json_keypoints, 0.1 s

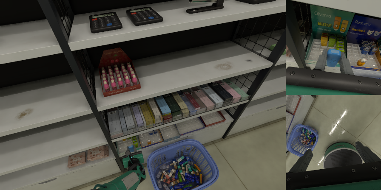R 613 30 850, 0 0 -100, 0 -100 0, 110. L 315 773 404, 66 62 -42, 68 -73 0, 30. Camera 29 471 1234, 61 39 -69, 48 -88 -7
{"right": {"points": [613.5, 29.9, 969.7, 613.2, 94.7, 849.5, 613.3, -35.3, 849.8]}, "left": {"points": [235.5, 699.2, 454.5, 332.1, 755.1, 403.8, 298.1, 791.6, 403.8]}}

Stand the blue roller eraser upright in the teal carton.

{"right": {"points": [613.2, 29.2, 969.4, 613.0, 94.2, 849.4, 613.1, -35.8, 849.5]}, "left": {"points": [231.6, 729.5, 435.1, 325.2, 789.0, 384.3, 294.4, 820.9, 384.3]}}
